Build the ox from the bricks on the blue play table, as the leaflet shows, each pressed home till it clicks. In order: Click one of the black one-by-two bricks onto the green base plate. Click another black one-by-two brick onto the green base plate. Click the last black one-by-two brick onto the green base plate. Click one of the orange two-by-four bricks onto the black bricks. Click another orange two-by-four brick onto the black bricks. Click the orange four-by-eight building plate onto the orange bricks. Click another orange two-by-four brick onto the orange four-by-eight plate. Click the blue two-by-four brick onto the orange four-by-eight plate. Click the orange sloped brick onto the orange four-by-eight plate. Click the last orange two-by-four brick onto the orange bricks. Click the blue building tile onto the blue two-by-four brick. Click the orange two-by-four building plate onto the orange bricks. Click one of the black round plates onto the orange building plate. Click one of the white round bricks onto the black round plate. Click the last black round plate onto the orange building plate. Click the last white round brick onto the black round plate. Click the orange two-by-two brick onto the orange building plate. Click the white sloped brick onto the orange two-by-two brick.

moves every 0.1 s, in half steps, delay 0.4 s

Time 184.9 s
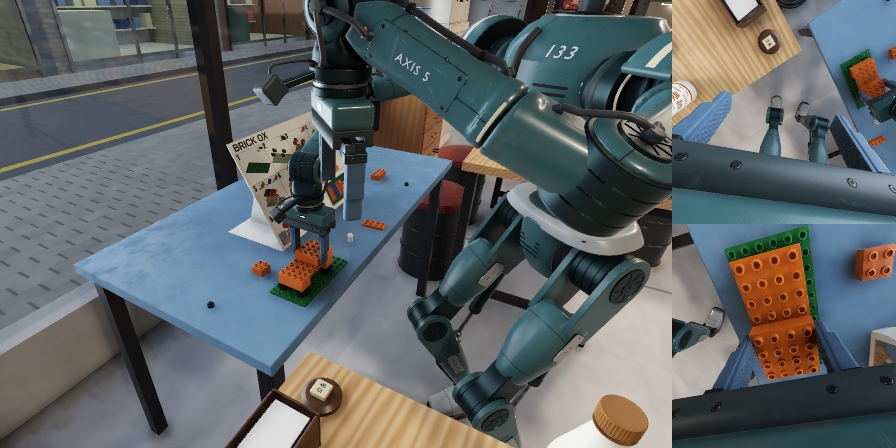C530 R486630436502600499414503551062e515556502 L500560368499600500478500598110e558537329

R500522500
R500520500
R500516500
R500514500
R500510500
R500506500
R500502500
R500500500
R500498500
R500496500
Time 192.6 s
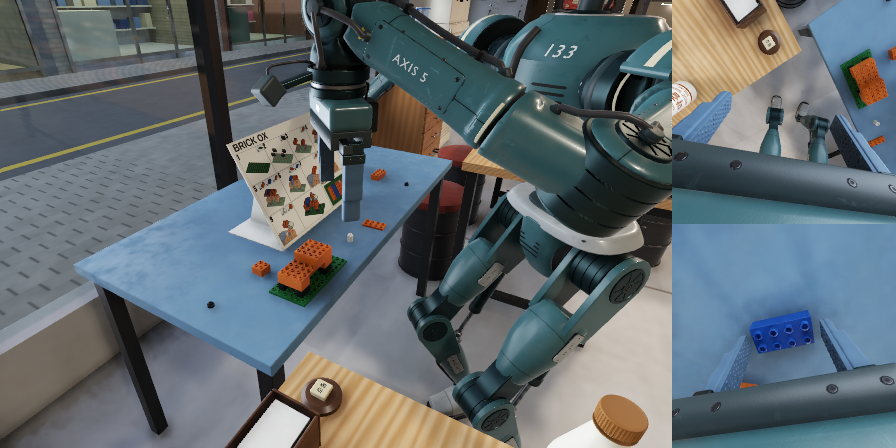C530 R522642606501600499509501600076e560541563 L499560368500600500478500598110e558537329

hold
R500500500500500500460
R500500500500500500460
R500500500500500500460
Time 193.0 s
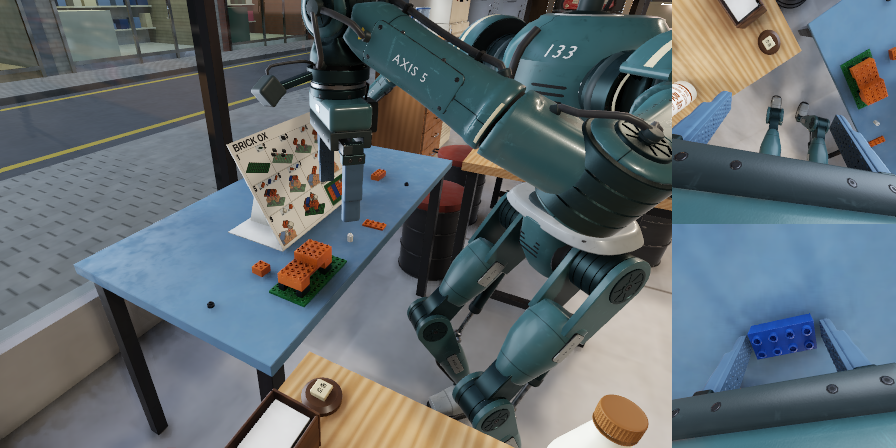C530 R522643606501600499509501600076e560542563 L499560368500600500478500598110e558537329

R500500500500500500460
R500500500500500500490
R500500500500500500490
R500500500500500500490
hold
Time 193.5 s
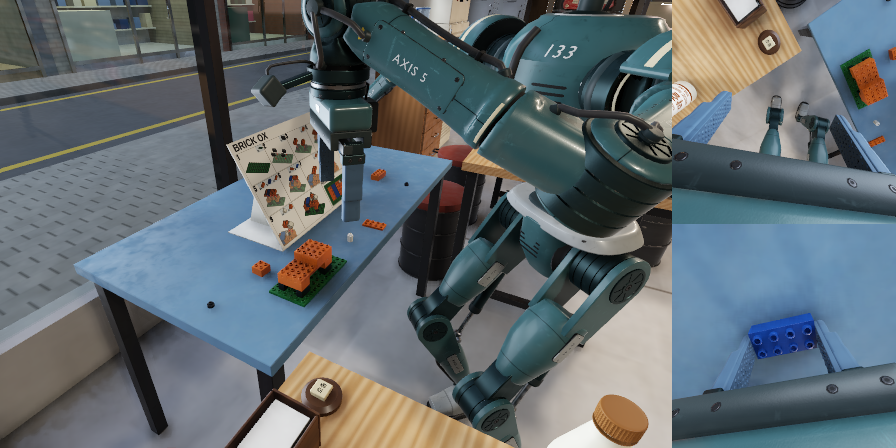C530 R522643606501600499509501600063e560542563 L499560368500600500478500598110e558537329

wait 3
R500486500
R500468500
R501444502498500501500
R503430495497500500500
R514432469497494500500
R523446442497488500500e589464517
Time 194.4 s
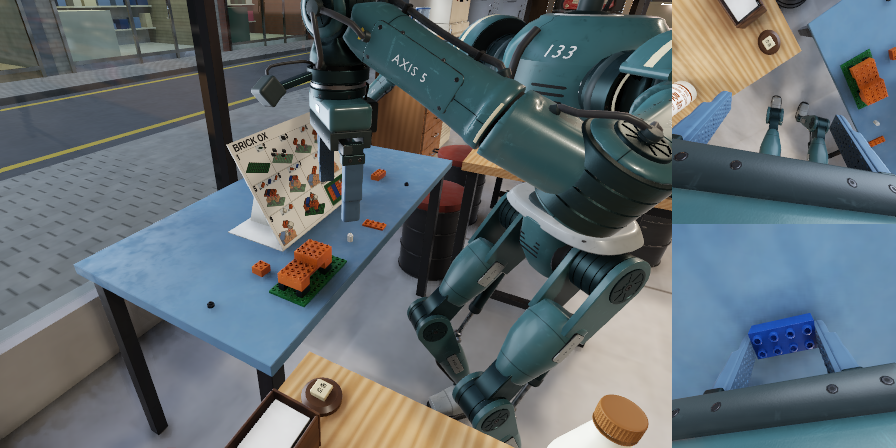C530 R522641606501600499509501600063e561541564 L499560368500600500478500598110e558537329

R532462424498484501500
R537476418500482500500
R540484415499482498500
R542486411499482498500e556474497
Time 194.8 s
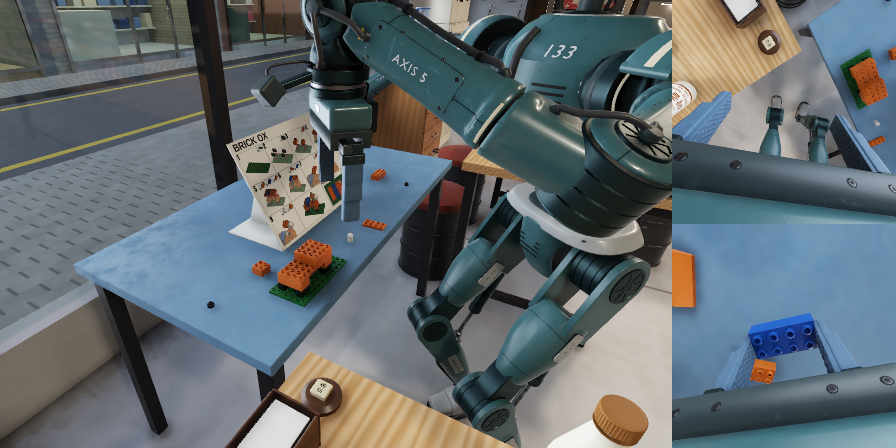C530 R525627600500600498505502600063e577532568 L499560368500600500478500598110e558537329

R541484410497480500500
R538482409497480500500
R535484409499480498500
R530488408499480498500e523482494
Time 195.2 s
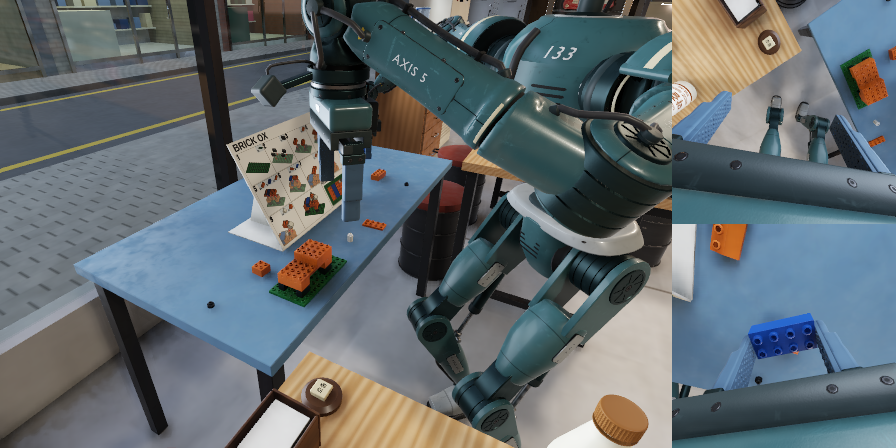C530 R533622582501600498492502600063e591525568 L499560368500600500478500598110e557537329

R510492406500480500500
R485494405498480501500
R466496407499480498500
R458498411499480498500
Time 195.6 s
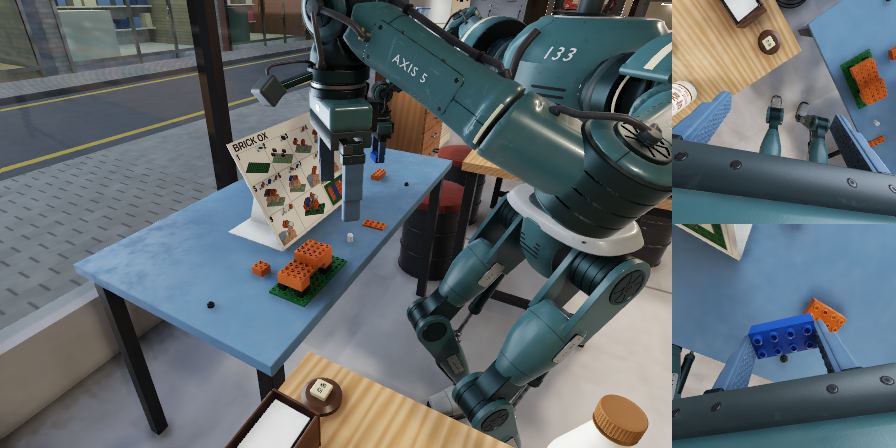C530 R540619563501600498477502597063e599520567 L499560368500600500478500598110e557537329

R458500411500480500500
R458498411498480501500
R458496414500478500500
R458496414500478500500
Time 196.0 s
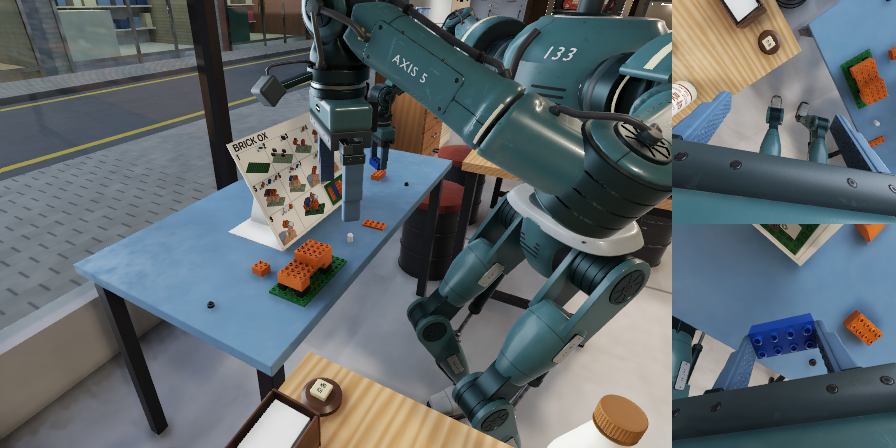C530 R536618546501600498465502594063e594521568 L499560368500600500478500598110e557537329

R458498411500480500500
R458498411498480501500
R458496411498480501500
R459496412500480500500
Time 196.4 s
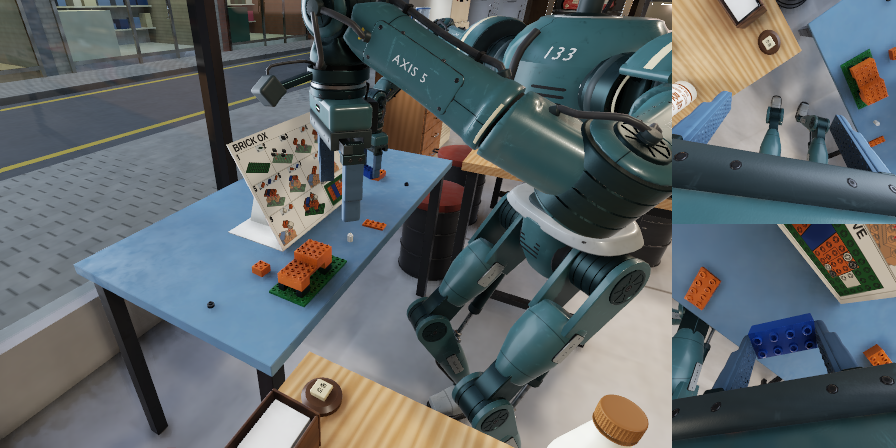C530 R526617526501600498449502586063e577530568 L499560368500600500478500598110e557537329

R458496411500478500500e412532462
R458496411500478500500
R457496412500480500500
R457498412500480500500
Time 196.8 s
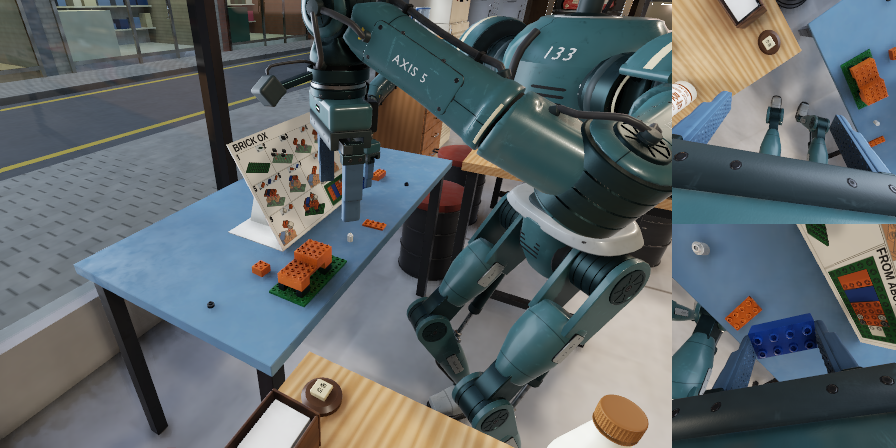C530 R518616509501600498439502579063e564536565 L499560368500600500478500598110e557537329

R457498409498482501500
R459498408498486501500
R460498407500490500500
R461498408500490500500
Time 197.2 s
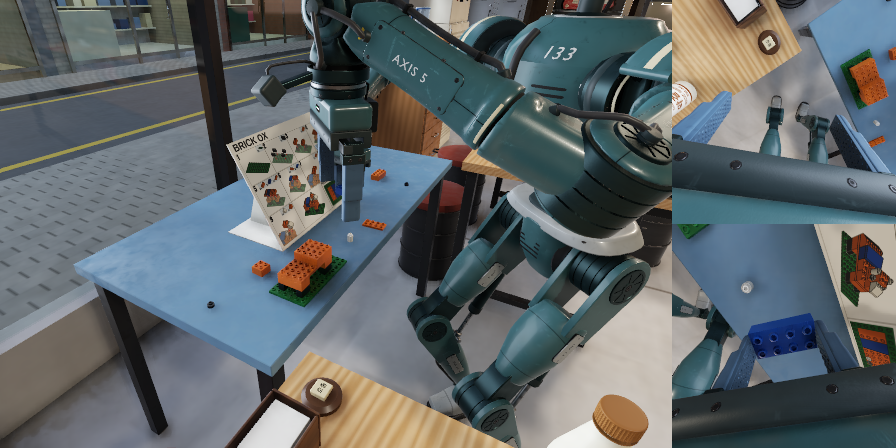C530 R509616491502600499427502569063e546543556 L499560368500600500478500598110e557537329

R463500410500492503500
R461500411498494501500
R461500411500494500500
R460500410500492500500
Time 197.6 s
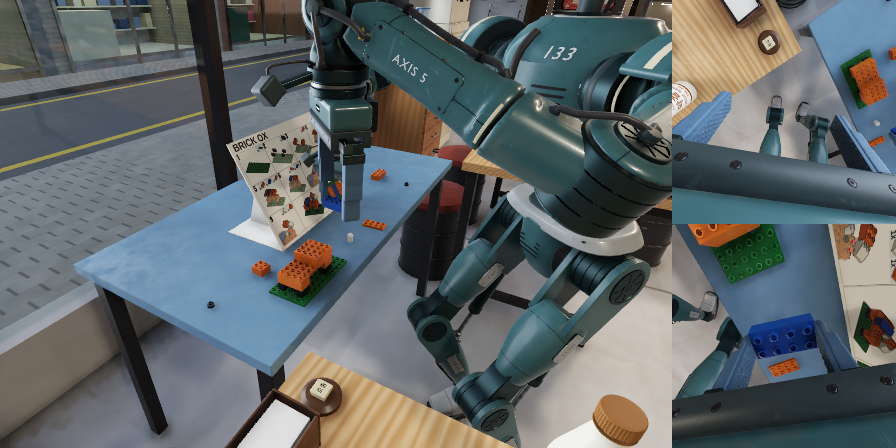C530 R500615469503600499420503560063e527549537 L499560368500600500478500598110e557537329

R461500408500492503500
R460500407500494503500
R461504408498494501500
R463514414498494501500
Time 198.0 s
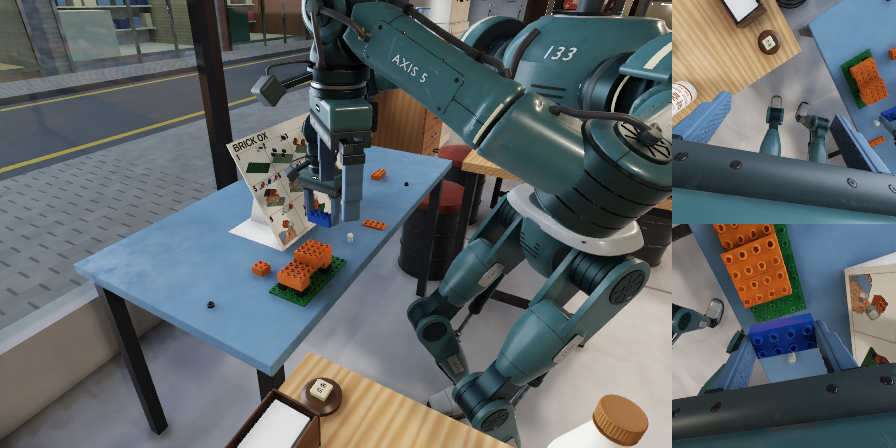C530 R492616452503600499418503557063e520551524 L499560368500600500478500598110e557537329

R477534447
R490550480501498502500
R496548501
R500532503500498503500
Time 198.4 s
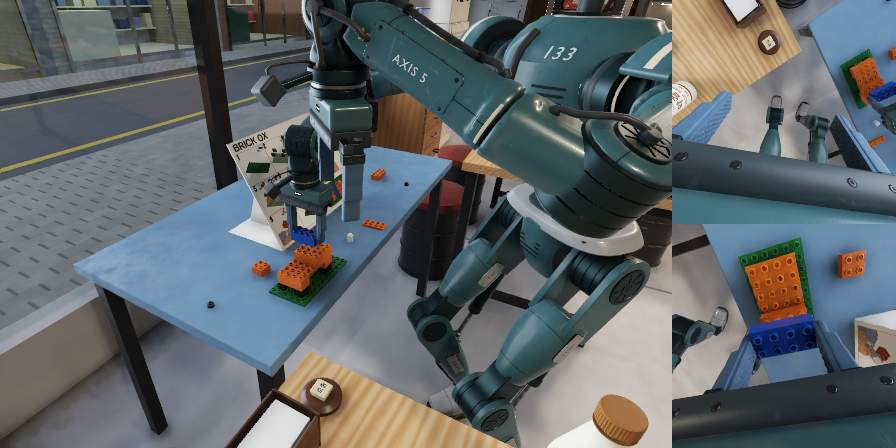C530 R483617431502600499415503552063e513554499 L499560368500600500478500598110e557537329

R501516502
hold
hold
R499502506502500499500
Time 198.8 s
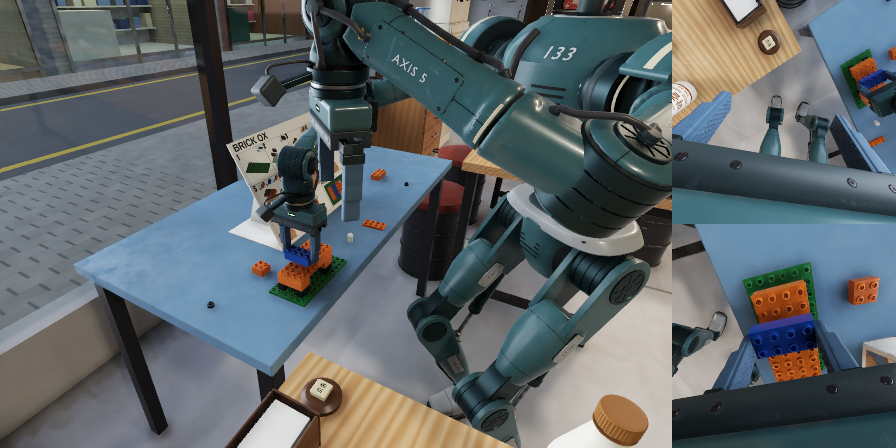C530 R482625428501600499414501551063e514558494 L499560368500600500478500598110e557537329

R502502509
R500504510
R501504507
R501506504
R501508502
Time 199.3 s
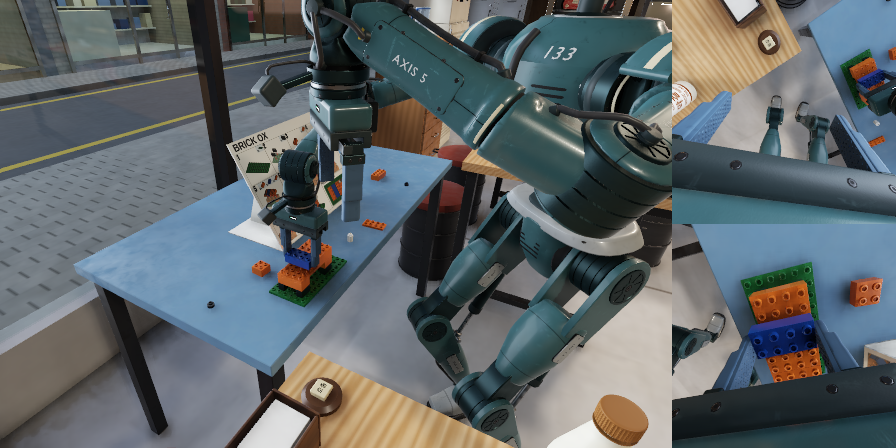C530 R482626429501600500414501551063e514558494 L499560368500600500478500598110e557537329

R501508502
R501508502
R500506503
R500506503
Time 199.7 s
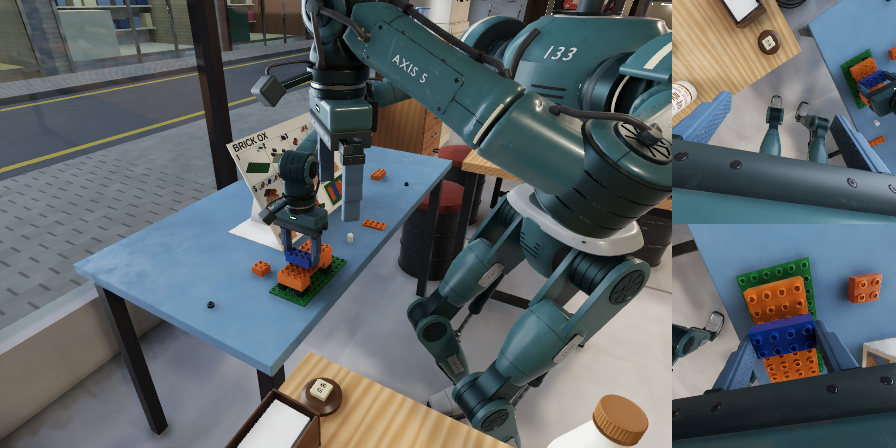C530 R482627430501600500414501551063e515558496 L499560368500600500478500598110e557537329

hold
hold
hold
R502500499
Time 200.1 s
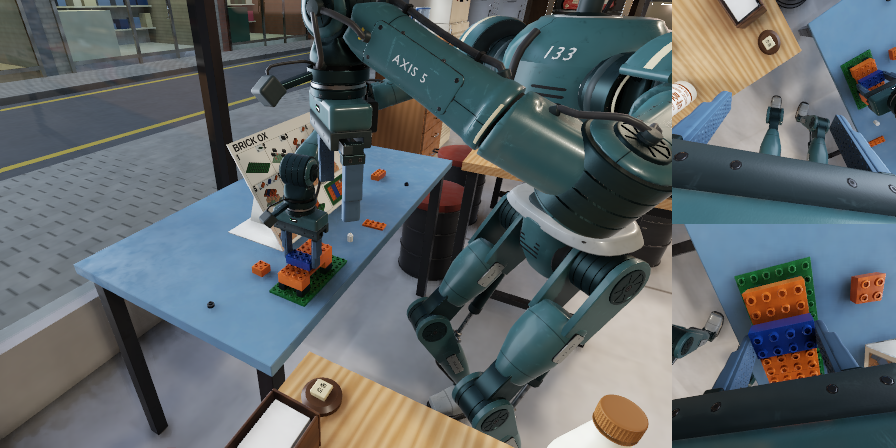C530 R482629431501600500414501551063e515559496 L499560368500600500478500598110e557537329

hold
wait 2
R499500498
hold
hold
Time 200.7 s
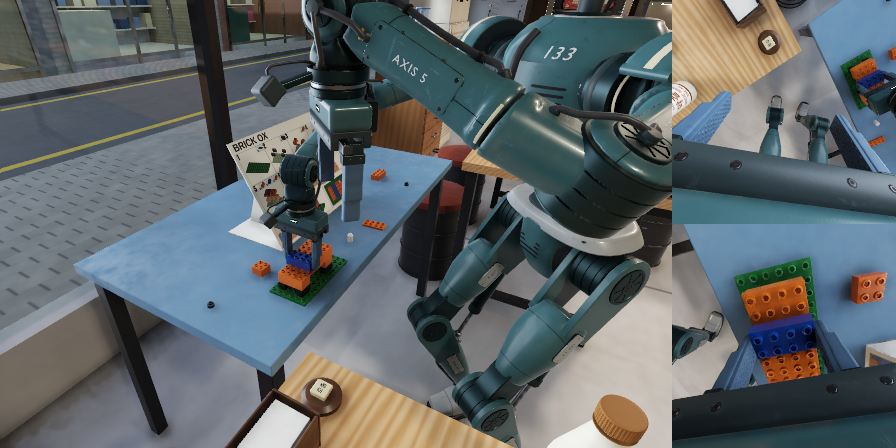C530 R482629431501600500414501551063e515559496 L499560368500600500478500598110e557537329

R500500500
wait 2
R500502500
hold
R500504500
R500506500
R500510500
R500512500
R501514502
R501516502
R501518502
R500522500
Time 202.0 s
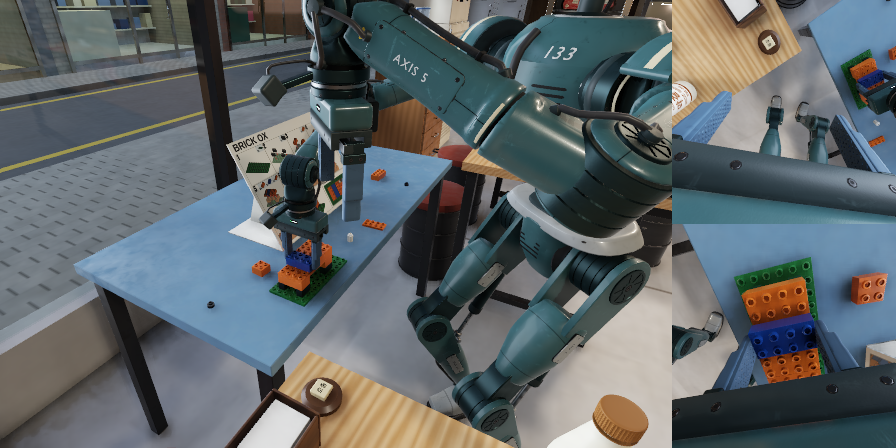C530 R482629430501600500414501551063e515559495 L500560368499600500478500598110e557537329

R500524500
R500526500
R500528500
R500526500
R500528500
hold
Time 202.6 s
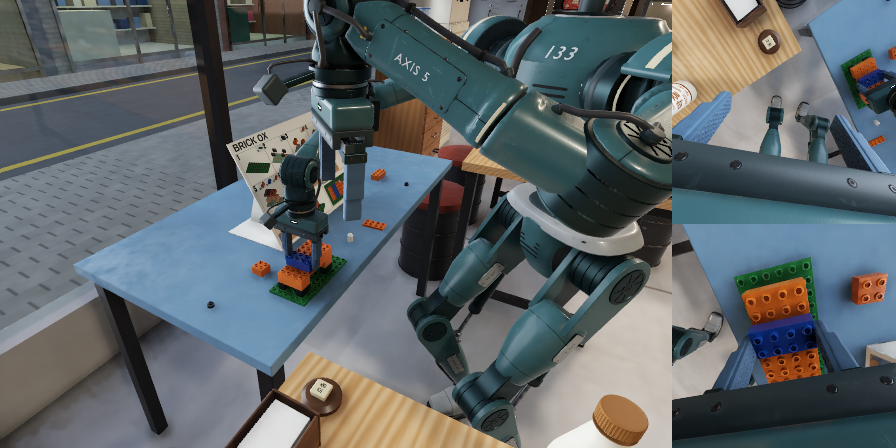C530 R482629430501600500414501551063e515559495 L500560368499600500478500598110e557537329

hold
R500524500
R498522501
R498518501
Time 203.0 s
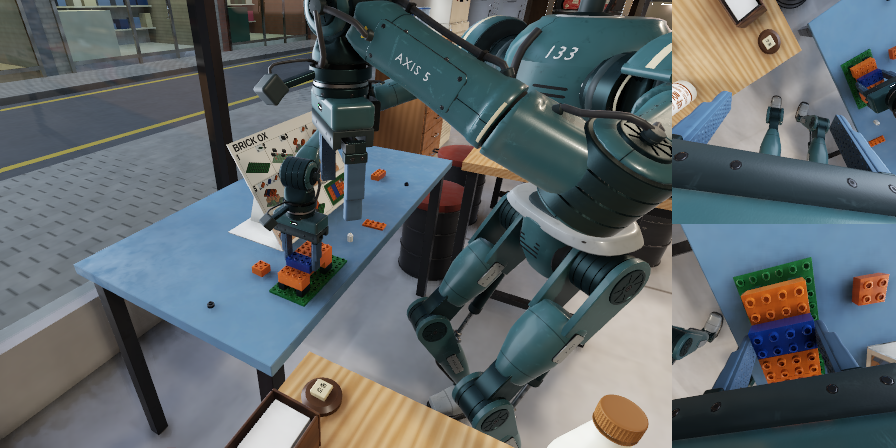C530 R482630430501600500414501551063e515560495 L500560368499600500478500598110e557537329

R500514500
R500512500
R500508500
R500506500
R501502502
R501498502
R502496499
R500494500
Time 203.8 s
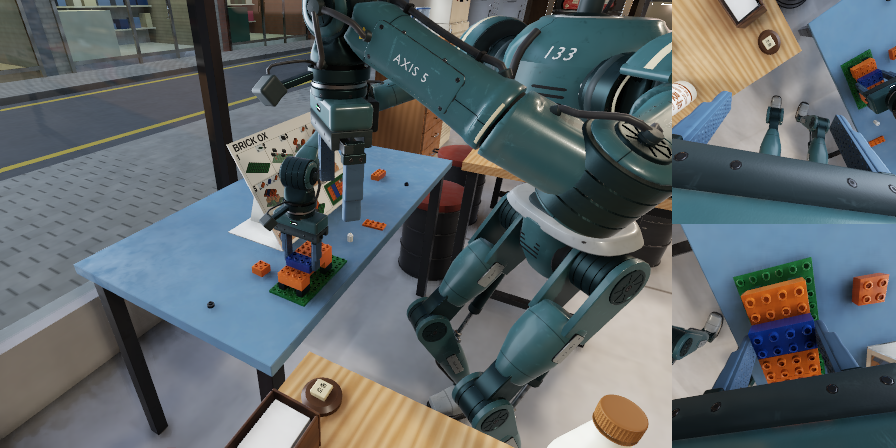C530 R482630430501600500414501551063e515560495 L499560368500600500478500598110e557537329

hold
R500498500
hold
hold
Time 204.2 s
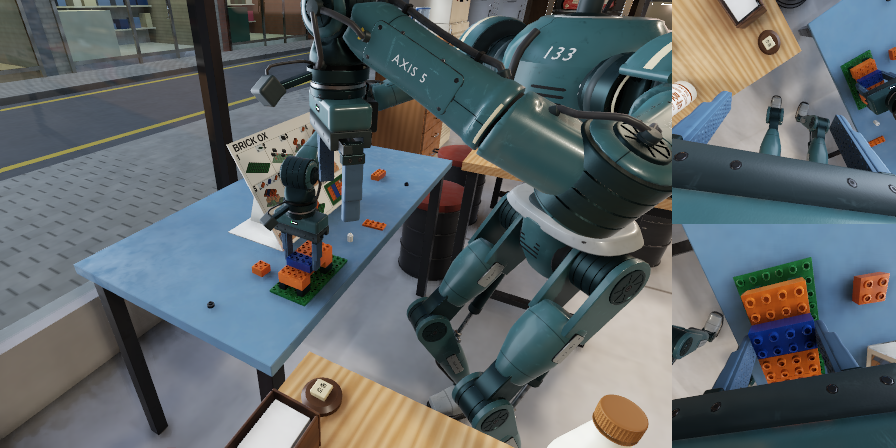C530 R482630430501600500414501551063e515559495 L499560368500600500478500598110e557537329

R500504500
R500506500500500500515
hold
hold
hold
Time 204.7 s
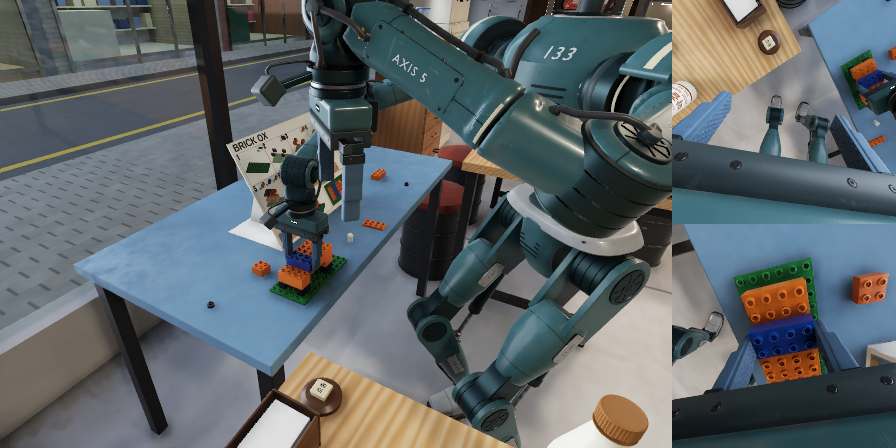C530 R482630430501600500414501551063e515559495 L499560368500600500478500598110e557537329

hold
hold
R500488500
R501472502502502499500
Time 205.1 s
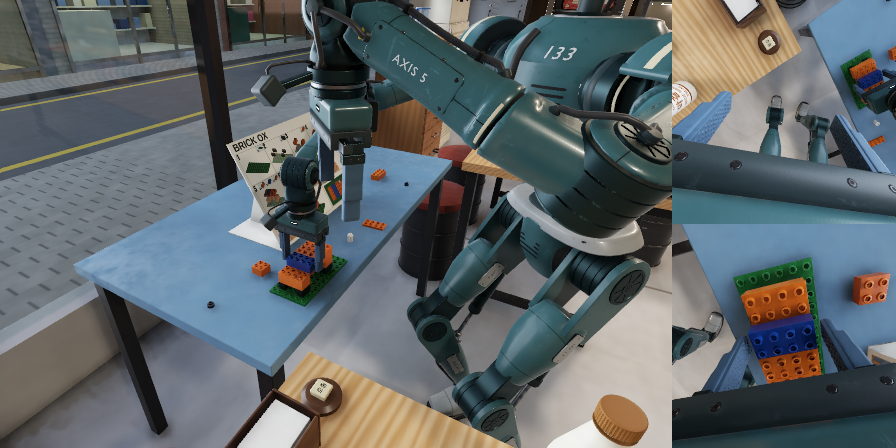C530 R482630430501600500414501551078e515560495 L499560368500600500478500598110e557537329

R503450508502506499500e492470516
R508440517499512498500
R513452533499524498500
R520474545500534500500
R522490551502538499500
R521498552500536500500
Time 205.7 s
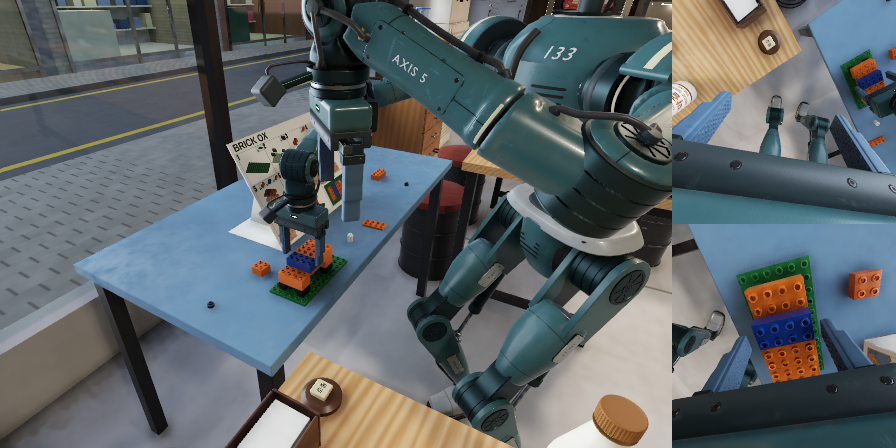C530 R483625431502600500415501552078e514557497 L499560368500600500478500598110e557537329

R522500551500536500500
R524500550500538500500
R524498550502538499500
R522500551502536499500
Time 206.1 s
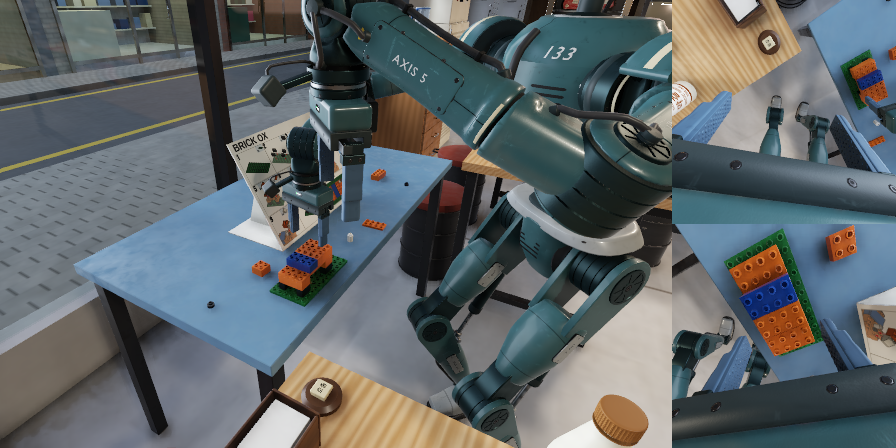C530 R487617441502600499431502572078e515553510 L499560368500600500478500598110e557537329

R521500550500536500500
R519500551500538500500
R519500551500538500500
R519500551499536498500
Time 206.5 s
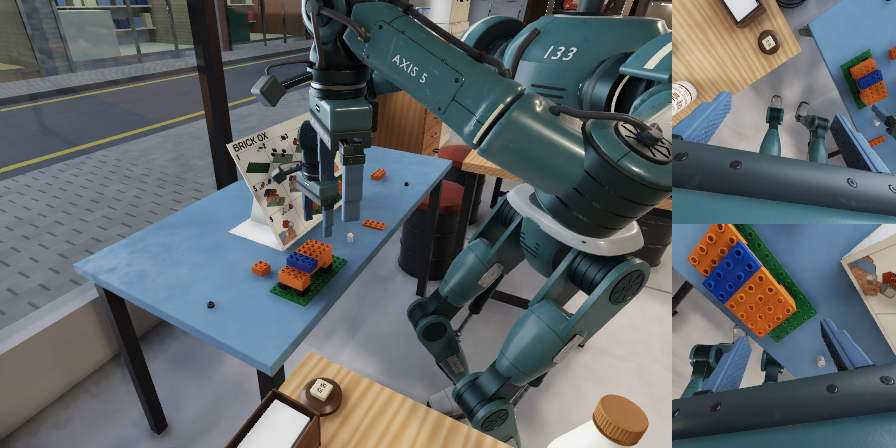C530 R492617451501600499453501588078e519553521 L499560368500600500478500598110e557537329

R519498551499536498500
R521498552502536499500
R522500551502536499500
R521500552500538500500
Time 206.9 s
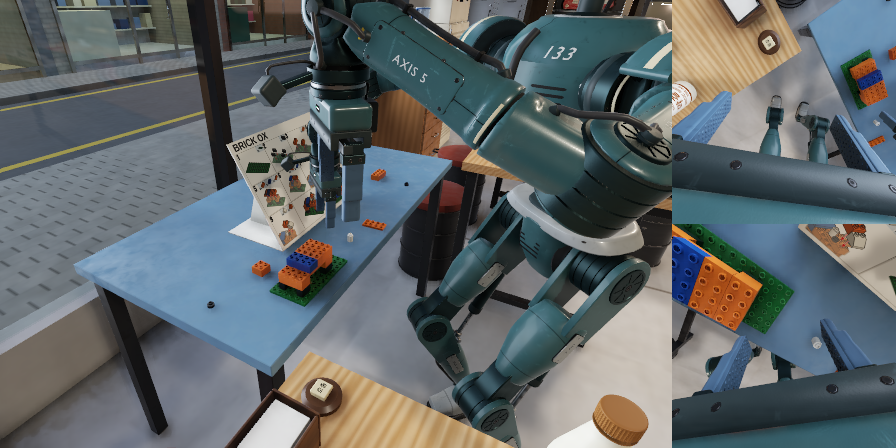C530 R496617462501600499478501598078e525553532 L499560368500600500478500598110e557537329

R521500552500538500500
R523502553500536500500
R525502554500536500500
R524500557500538500500
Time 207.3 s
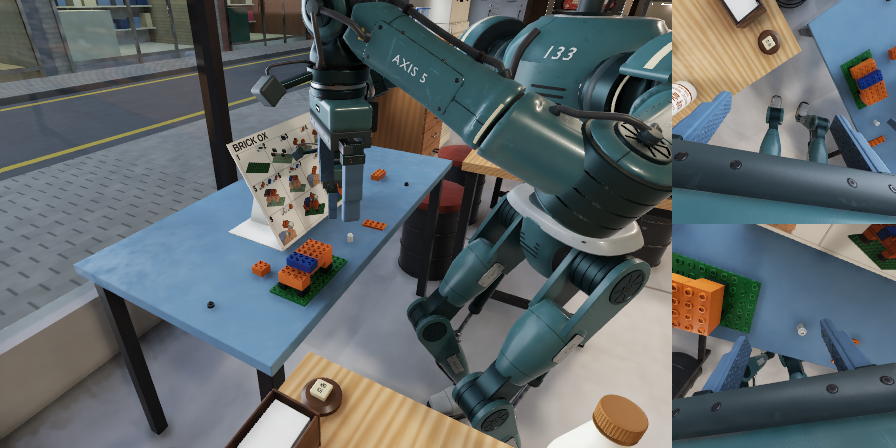C530 R500617473501600498505502600078e531551541 L499560368500600500478500598110e557537329

R529500563498538501500
R533500568498536501504
R535500571496536501500
R537500573496536501500
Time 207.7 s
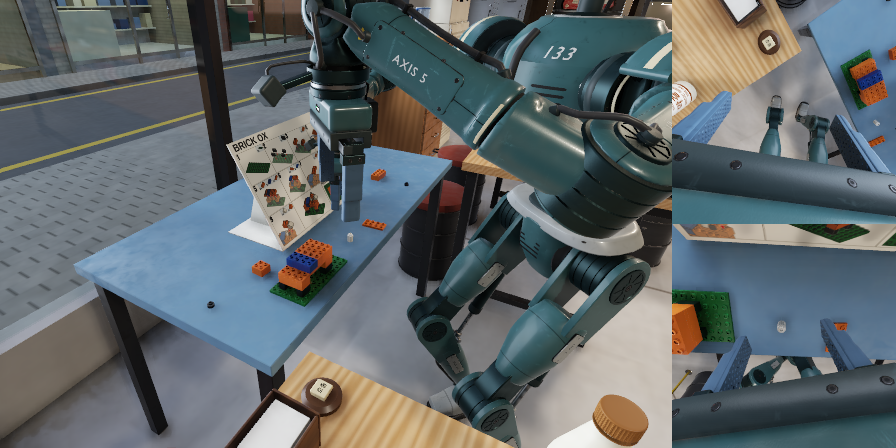C530 R505617484500600498532502595078e540549551 L499560368500600500478500598110e557537329

R537502573496536501497
R538500572497538500500
R537500573497538500500
R537500573496536501500
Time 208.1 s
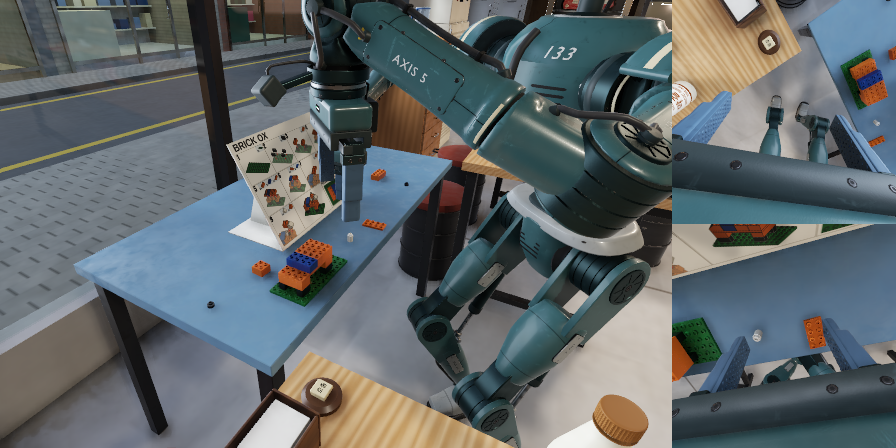C530 R512617498498600496556505583082e555542561 L499560368500600500478500598110e557537329

R538500574496536501500
R538500574494536499500
R536502576494536499500e568462505
R536502576496538498505
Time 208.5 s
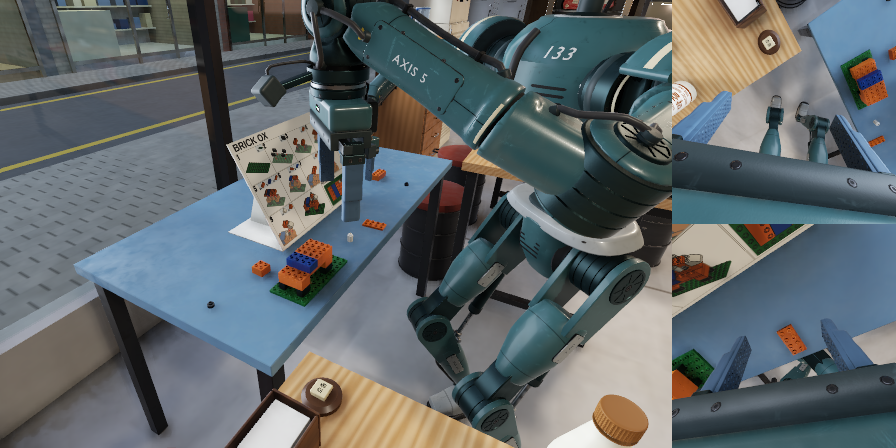C530 R519617512496600494574506567079e566535566 L499560368500600500478500598110e557537329

R535502574494538499500
R535502574494536499500
R534502575494536499500
R534502575496536498500
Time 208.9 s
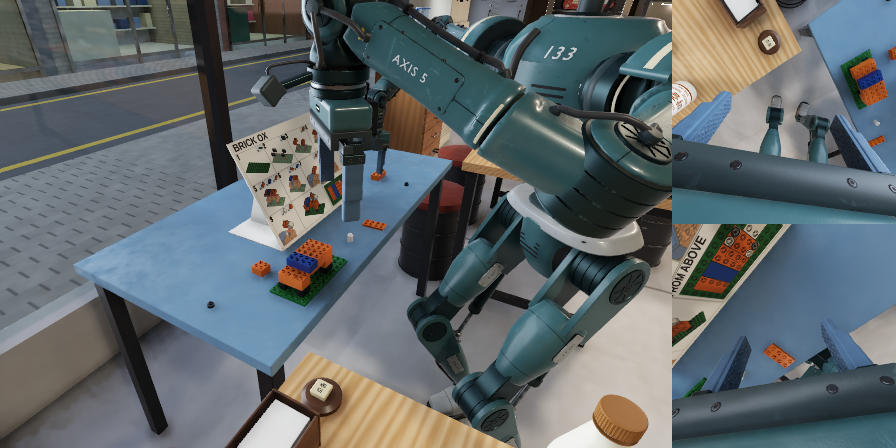C530 R528617530494599491591509541079e584524568 L499560368500600500478500598110e558537329

R536502576496536498500e542486492
R534502575493536498500
R525502574493536498503
R511506573493536498500
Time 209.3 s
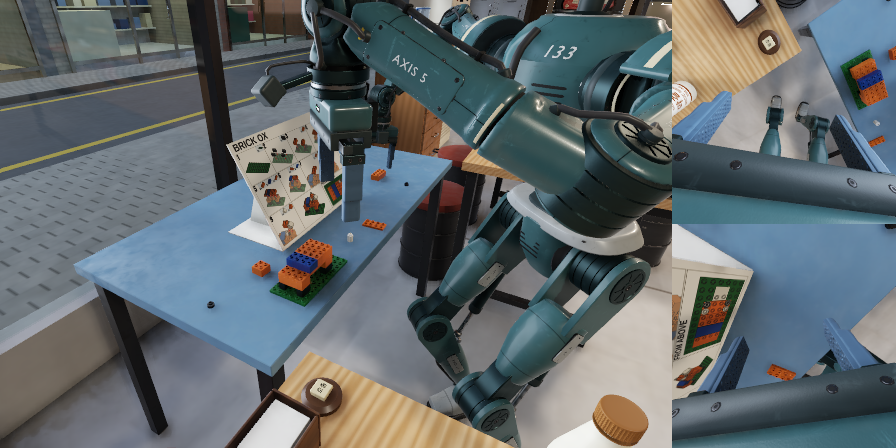C530 R534617543492599489598510518084e593518567 L499560368500600500478500598110e558537329

R483508572493536498500
R455512569493534498495e470536511
R435514563493530498500
R426514558492526499500
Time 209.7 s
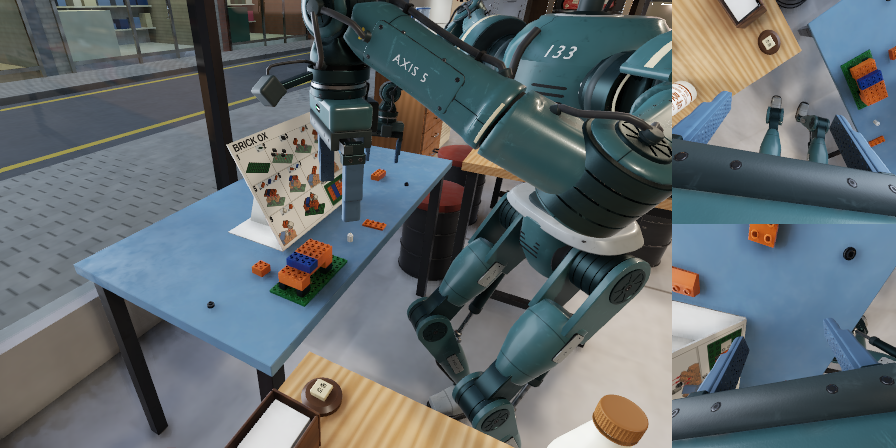C530 R541618559491599487599508492084e600516566 L499560368500600500478500598110e558537329

R421512554494526499500
R418514551494526499500
R417524537494524499500
R420534517494520499500
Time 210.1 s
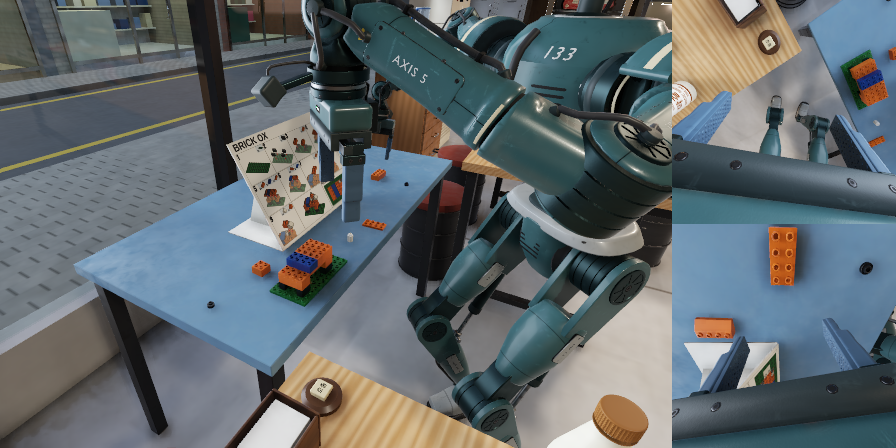C530 R533620574489598484594505467082e595522568 L499560368500600500478500598110e557537329

R432538495497512500500
R452536477
R469528476500502500500
R480520485
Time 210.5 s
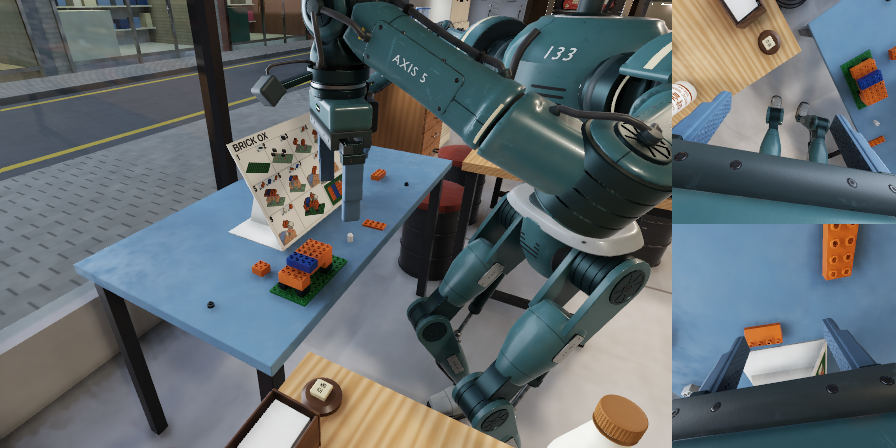C530 R516624584486597481587502450082e579531568 L499560368500600500478500598110e557537329

R491510492
R498504497
hold
hold
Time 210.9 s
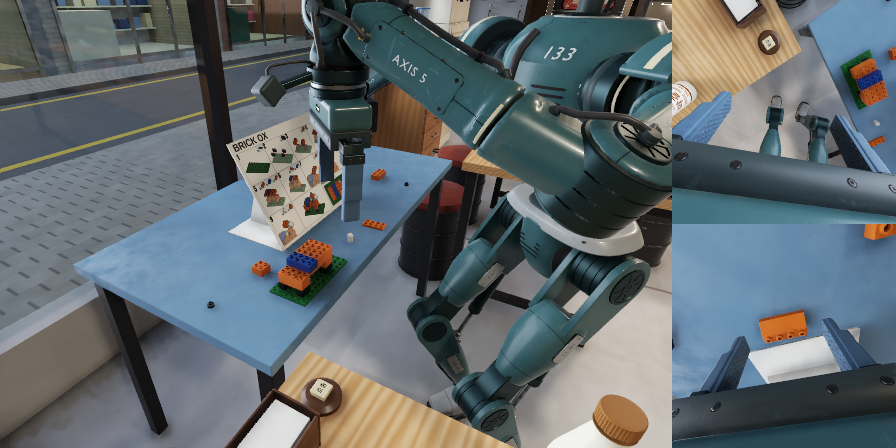C530 R505631581486597480584501445082e567537566 L499560368500600500478500598110e557537329

R498506497500500500503
R498514494500500500495
R494526489500498500500
R493534488
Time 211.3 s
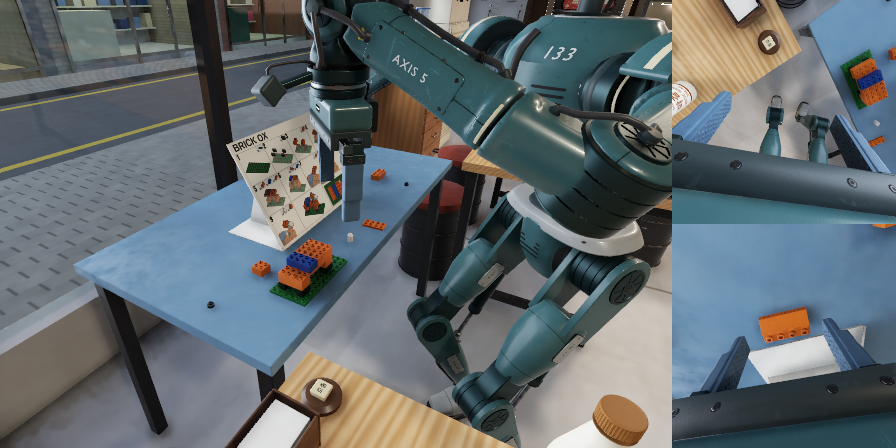C530 R504632580486597480584501445082e565537565 L499560368500600500478500598110e557537329

R491538489
R495534494
R496526495
R498516497
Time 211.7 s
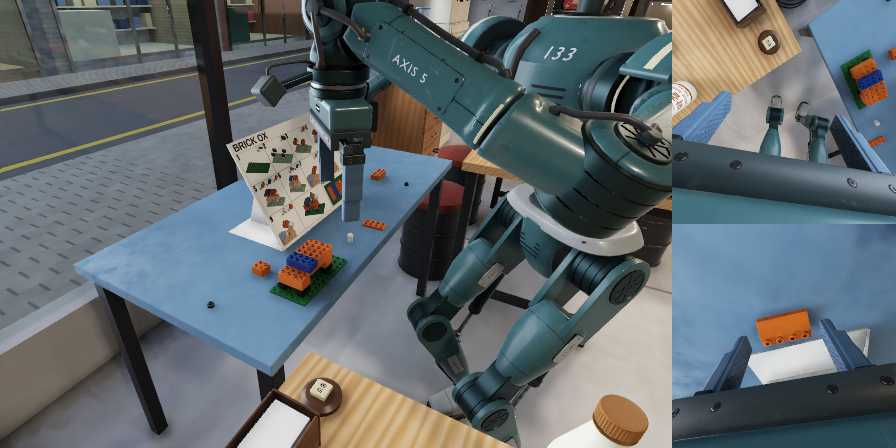C530 R502637578486597480584501446077e562539564 L499560368500600500478500598110e557537329

R499508498
hold
hold
hold
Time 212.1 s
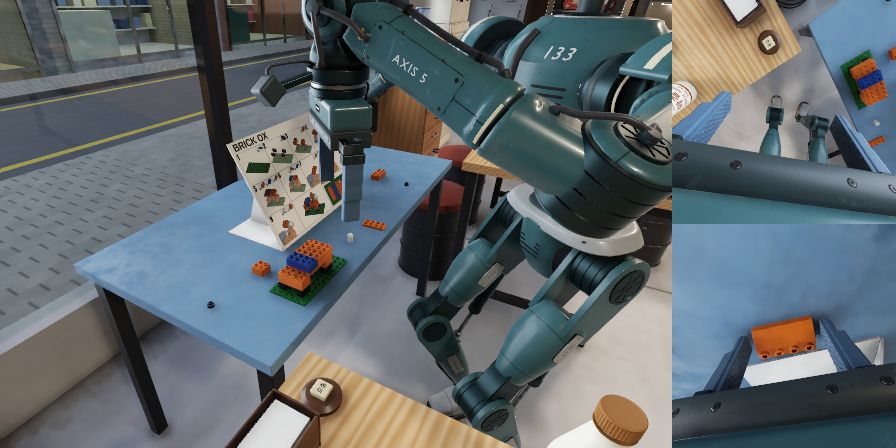C530 R502643577486597480584501446077e559543563 L499560368500600500478500598110e557537329

R500500500500500500460
R500500500500500500460
R500500500500500500460
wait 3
R500500500500500500460
R500500500500500500490
R500500500500500500490
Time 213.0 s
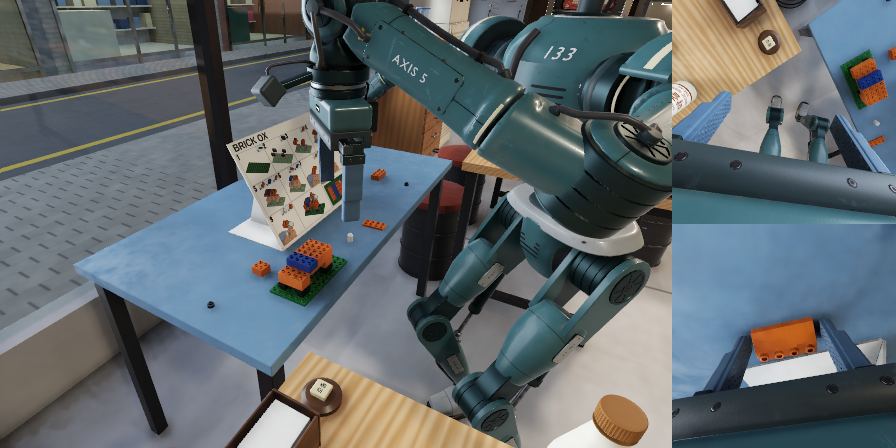C530 R502643577486597480584501446077e558543562 L499560368500600500478500598110e557537329

R500500500500500500490
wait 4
R502486503
R506470508
R514450517
R521440527
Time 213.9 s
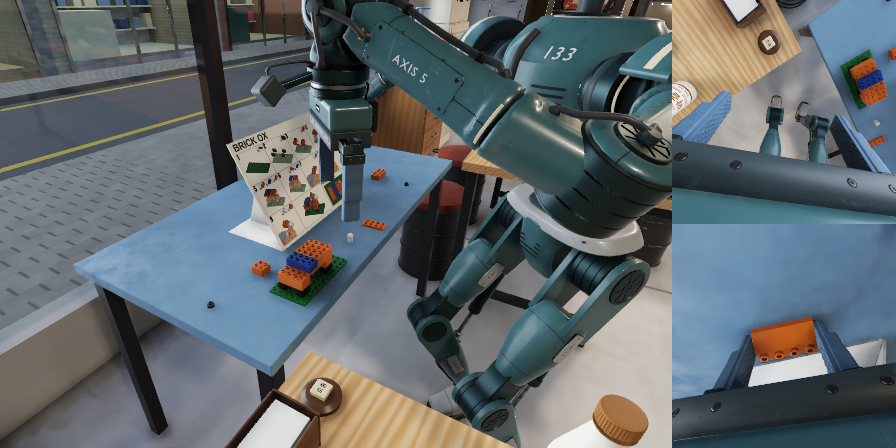C530 R502643577486597480584501446063e558543562 L499560368500600500478500598110e557537329

R539440540
R559450546500498500500
R573460532501494502500
R578468505504488502500e582466514
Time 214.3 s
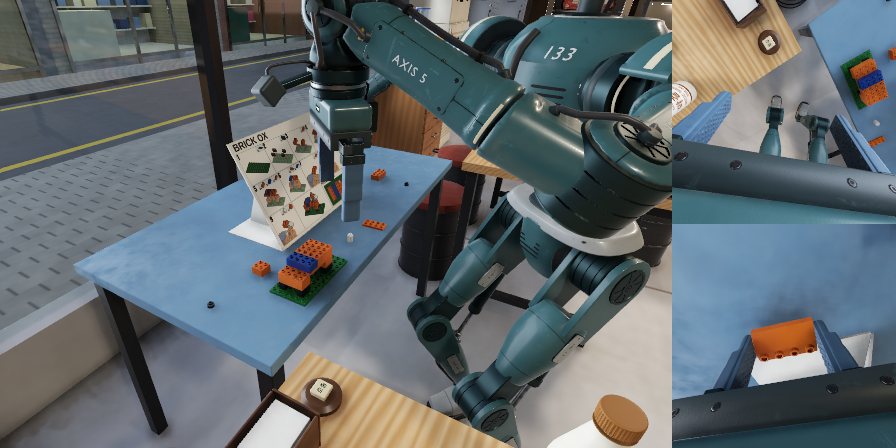C530 R504634581486597480584501446063e565538565 L499560368500600500478500598110e557537329

R576476474506480501500
R572484449507476502500
R573486441508474501500
R573484438507474499500
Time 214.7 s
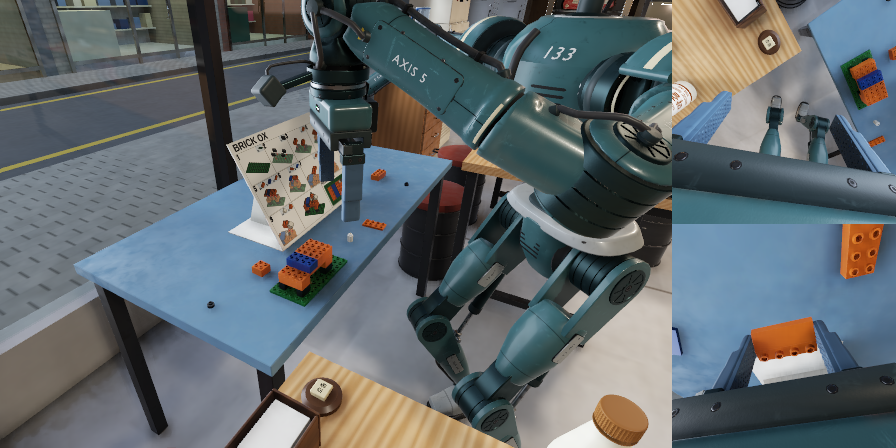C530 R518625587486597481586503450063e579530568 L499560368500600500478500598110e557537329

R573484438507472499500
R568488434506472501500
R541490430506470501500e530472489
R509492427506466501500
